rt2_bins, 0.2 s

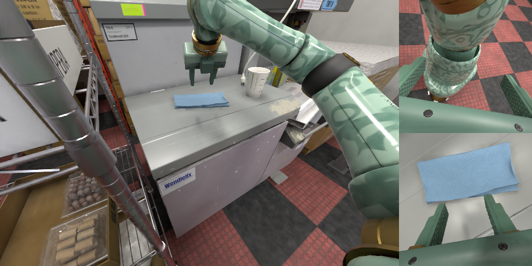R 669 -287 968, 46 -20 -86, -37 -93 1, 54. L 152 354 875, -38 -75 -53, -91 40 9, 110. Camera 270 -44 1124, 67 -39 -63, -51 -86 0

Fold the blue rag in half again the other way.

0 144 143 115 126 129 128 153 128 128 128 128 128 128 0
